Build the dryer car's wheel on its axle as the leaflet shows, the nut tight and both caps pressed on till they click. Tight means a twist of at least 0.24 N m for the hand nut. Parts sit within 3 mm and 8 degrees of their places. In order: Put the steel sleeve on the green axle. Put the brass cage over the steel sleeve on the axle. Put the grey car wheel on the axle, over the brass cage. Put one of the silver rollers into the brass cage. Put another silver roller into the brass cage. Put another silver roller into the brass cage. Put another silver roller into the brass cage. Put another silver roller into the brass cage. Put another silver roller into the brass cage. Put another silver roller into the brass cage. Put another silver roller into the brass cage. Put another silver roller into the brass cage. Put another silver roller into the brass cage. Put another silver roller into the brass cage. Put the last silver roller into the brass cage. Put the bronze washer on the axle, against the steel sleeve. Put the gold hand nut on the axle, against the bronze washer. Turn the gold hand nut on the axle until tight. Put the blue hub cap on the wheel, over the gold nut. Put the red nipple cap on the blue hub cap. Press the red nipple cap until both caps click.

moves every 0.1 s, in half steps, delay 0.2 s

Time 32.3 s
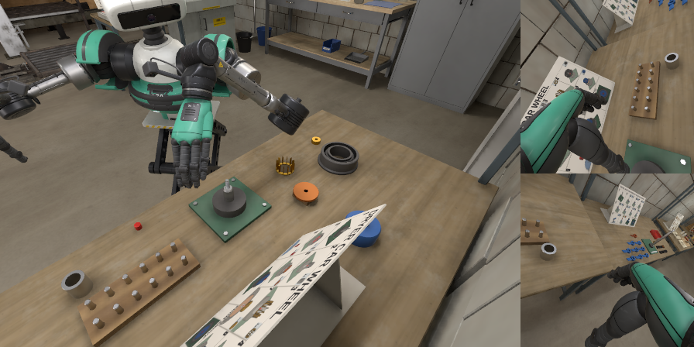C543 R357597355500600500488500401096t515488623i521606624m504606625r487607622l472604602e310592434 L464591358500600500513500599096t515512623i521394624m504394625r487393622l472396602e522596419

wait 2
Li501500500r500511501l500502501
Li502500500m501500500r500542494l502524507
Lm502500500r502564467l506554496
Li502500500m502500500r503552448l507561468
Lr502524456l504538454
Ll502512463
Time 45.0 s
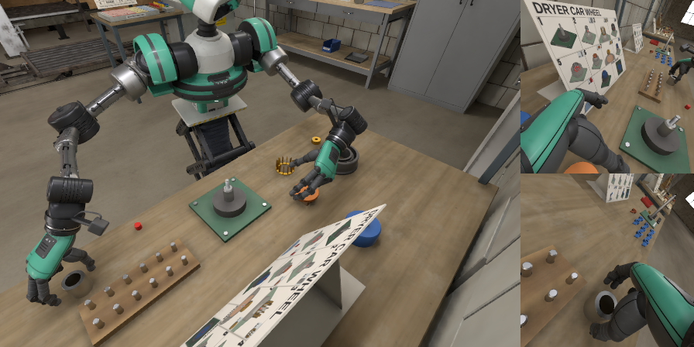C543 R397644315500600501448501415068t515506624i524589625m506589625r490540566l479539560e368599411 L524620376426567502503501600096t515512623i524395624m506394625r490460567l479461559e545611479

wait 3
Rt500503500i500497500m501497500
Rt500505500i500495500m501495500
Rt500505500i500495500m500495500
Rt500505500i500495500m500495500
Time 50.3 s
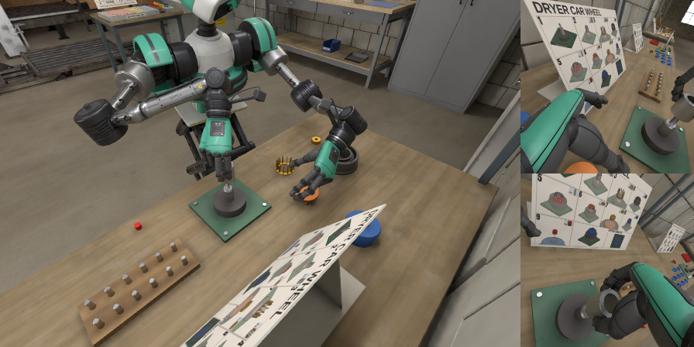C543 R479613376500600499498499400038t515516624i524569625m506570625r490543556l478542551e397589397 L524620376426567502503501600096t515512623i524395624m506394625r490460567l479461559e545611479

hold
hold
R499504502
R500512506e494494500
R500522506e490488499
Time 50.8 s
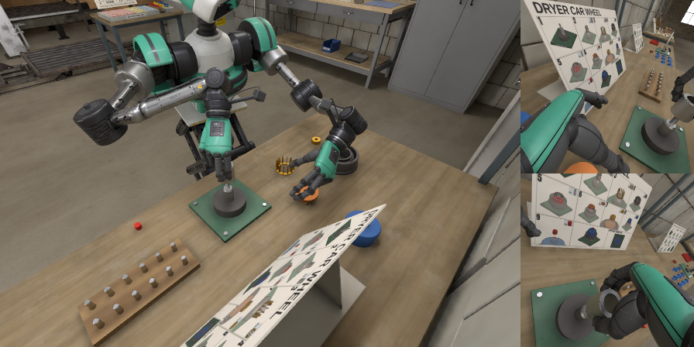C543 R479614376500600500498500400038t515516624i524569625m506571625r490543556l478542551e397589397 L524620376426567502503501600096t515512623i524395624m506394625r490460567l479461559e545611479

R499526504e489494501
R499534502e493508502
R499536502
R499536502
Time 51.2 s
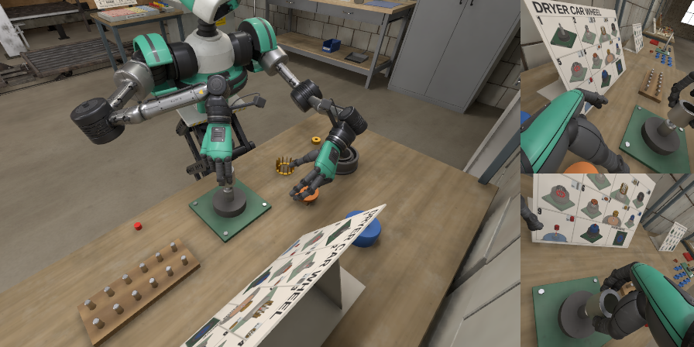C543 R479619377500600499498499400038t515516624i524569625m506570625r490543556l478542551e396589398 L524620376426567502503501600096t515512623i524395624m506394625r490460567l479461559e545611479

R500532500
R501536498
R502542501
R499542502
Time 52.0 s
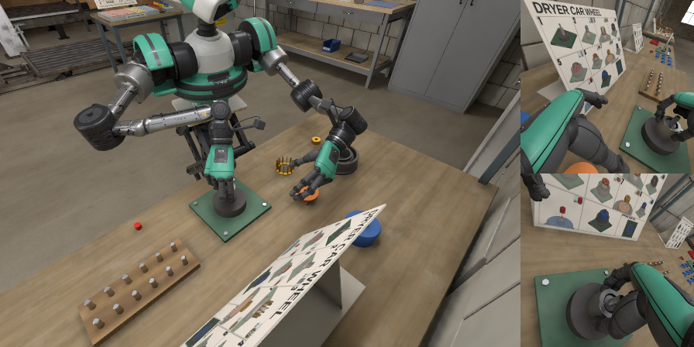C543 R479634376500600499498499400038t515516624i524569625m506571625r490543556l478542551e394595399 L524620376426567502503501600096t515512623i524395624m506394625r490460567l479461559e545611479

hold
hold
Le515488505
Le524480510
Le528474511
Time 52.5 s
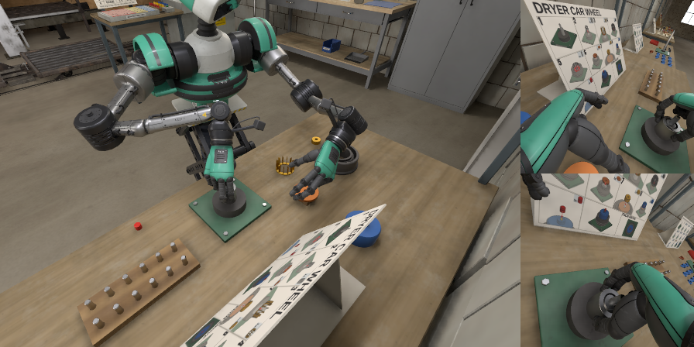C543 R479634377500600500498500400038t515517624i524569625m506571625r490543556l478542551e394595399 L524620376426567502503500600096t515512623i524395624m506394625r490460567l479461559e546610479

Le524474510
Le522474509
hold
hold
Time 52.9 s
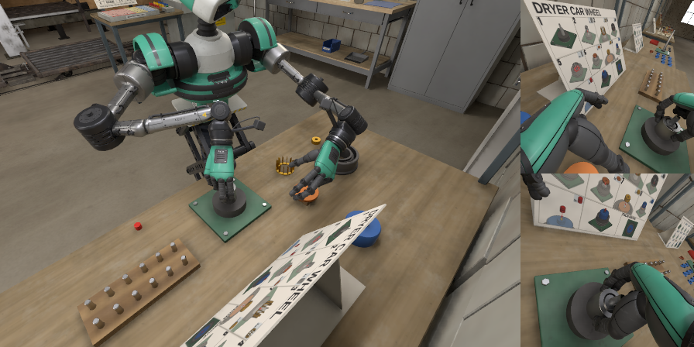C543 R479634377500600500498500400038t515517624i524569625m506571625r490543556l478542551e394595399 L524620376426567502503501600096t515512623i524395624m506394625r490460567l479461559e551605481

hold
Rt500516497i498492498m500492497 L498502518499494502500t500497501i500506501m500503500
Rt500505499i499497499m500497499 L499506542499486504500t500495501m500505500
Rt500499500i500501500m500501500 L503514572500478508500m500505500
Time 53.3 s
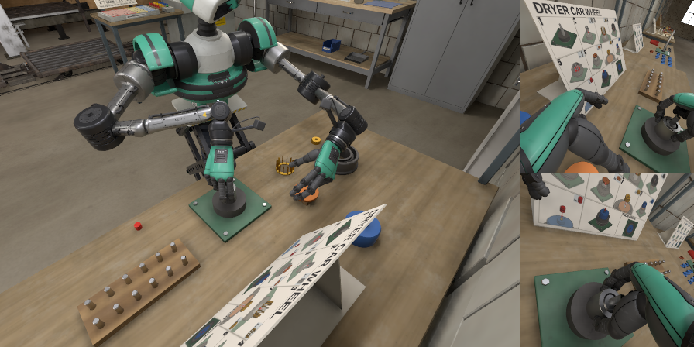C543 R479634377500600500498500400038t515516624i524569625m506571625r490543556l478542551e394595399 L524620377425566501502501600096t515512623i524396625m506394625r490460567l479461559e553605483

Rt500499500i500501500m500501500 L502518593498472512500t500496501m500504500
Rt500499500i500502500m500502500 L500524613498464514500t500495501i500502500r500500499e553538657
R500496500t500498500i500502500m500502500 L499524623495460515500t500499500i499500500e547518672
R497482501t500495500i500508500m500507500r500499501l500499501 L495524628497460518500i500499500
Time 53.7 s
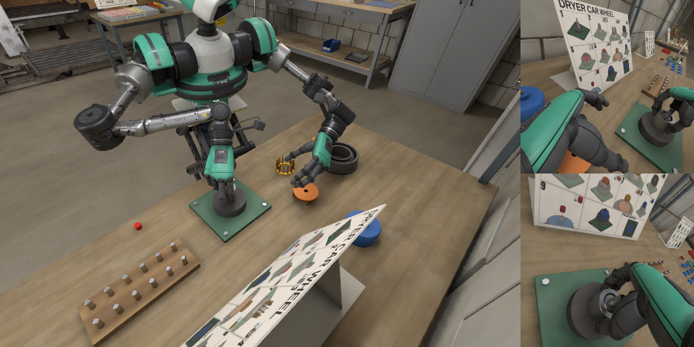C543 R479634377500600500498500400043t515514624i524571625m506573625r490543556l478542551e394595399 L525625397423561481478502598089t515505625i524402625m506400625r490460566l479461559e563614508

R497462501t500490500i500514500m500513500r500497503l500500503 L495520622497462518500i500499500
R498436499t500490500i500515500m500514500r500498506l500499504e504472495 L495524601498470514500
R497420497500498500500t500495500m500509500l501497504e506462494 L498530575497478510500
R485416487504494495500r500500503l501498505 L499536542498488506500
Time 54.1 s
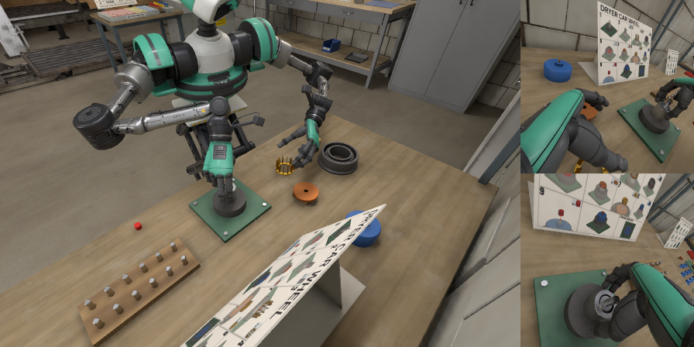C543 R479627377501600500498500400063t515506624i524584625m506585625r490540559l478541553e394592398 L524628417424553462456501590091t515506624i524401625m506400625r490460566l479461559e567611540

R470430474507486485500t500501500r500500502l500500503 L500534519
R453456456513474473500r500500502l500500503 L501520504
R440484445517462459500r500500502
R429506438519456453500r500500502 L498500499500500500500
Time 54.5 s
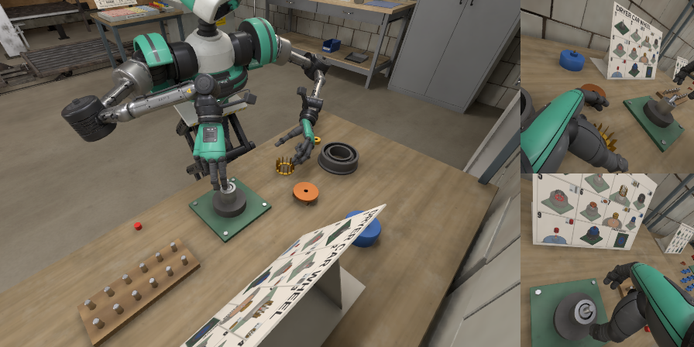C543 R474614372510599505508504400068t515505624i524588625m506588625r490540563l478540558e384587400 L524635422425550458451501587090t515506624i524401625m506400625r490460566l479461559e567610547

R427518433519456452500r500500502l501500501
R425522430520456450500r500500502
R426522429518458449500
R427520427518460449500
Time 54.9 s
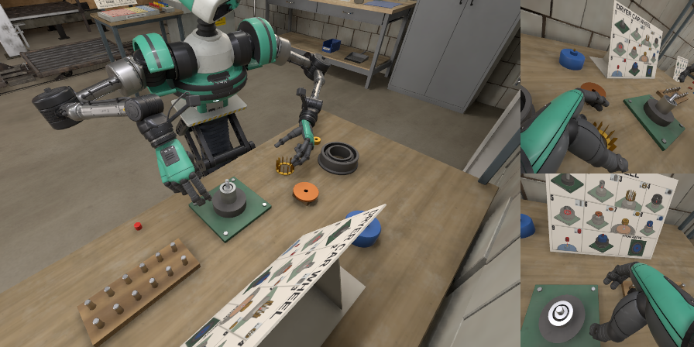C543 R461616361536590526541510409068t515505624i524588625m506588625r490540565l479539560e361585414 L524635422425550458451501587090t515506624i524401625m506400625r490460566l479461559e567610547

R430518430517462453500
R444516445513468460500
R461512465509476471500
R480506483505486485500
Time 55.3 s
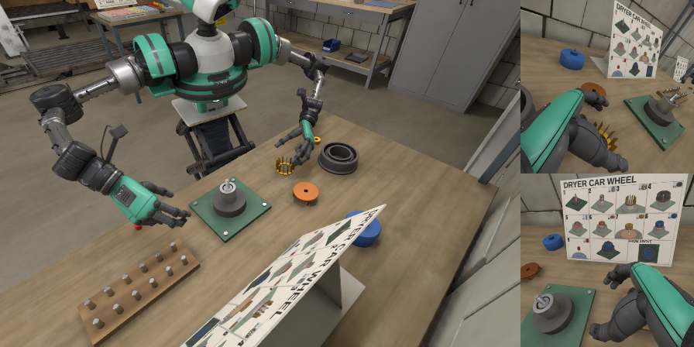C543 R448619348552572547565503424068t515505624i524588625m506588625r490540566l479539560e361588414 L524635422425550458451500587090t515506624i524401625m506400625r490460566l479461559e567610547

hold
hold
hold
hold
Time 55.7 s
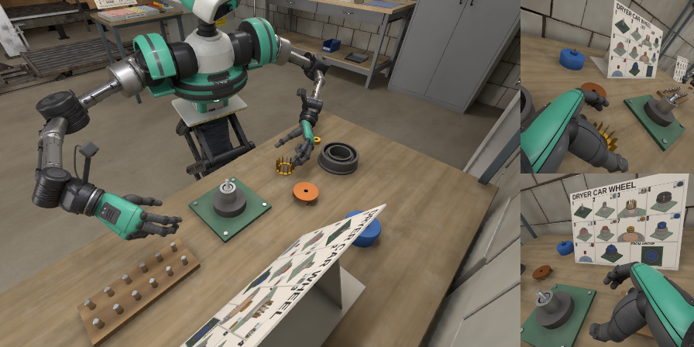C543 R446619346554567551569499428068t515505624i524588625m506588625r490540566l479539560e364591412 L524635422425550458451501587090t515506624i524401625m506400625r490460566l479461559e567610547

hold
hold
R502500501
hold
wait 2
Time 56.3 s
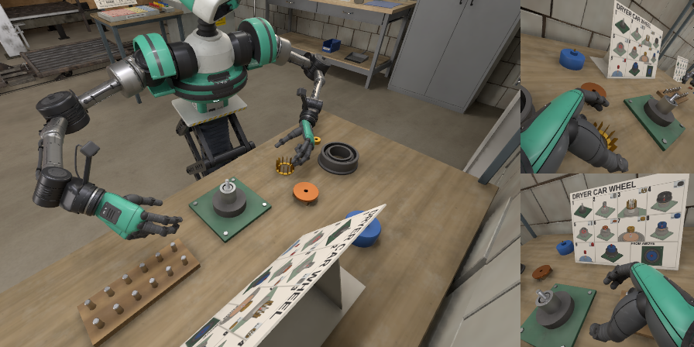C543 R446619346554567551569500428068t515505624i524588625m506588625r490540566l479539560e364591412 L524635422425550458451500587090t515506624i524401625m506400625r490460566l479461559e567610547

L505512497
L508526496
L505540497
L503544499
L502542501
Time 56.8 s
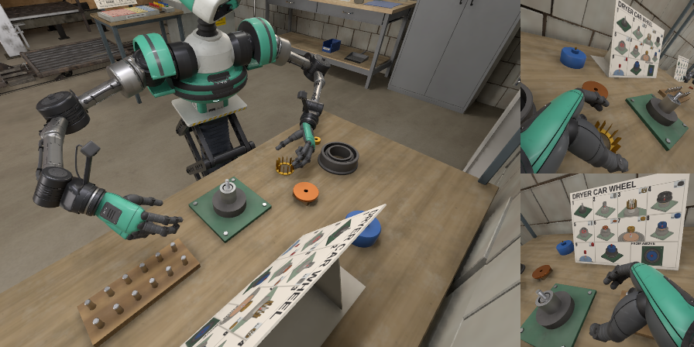C543 R446619346554567551569500428068t515505624i524588625m506588625r490540566l479539560e364591412 L525640422424550458451500587090t515506624i524401625m506400625r490460566l479461559e566611547

L500534500
L500522500
hold
hold
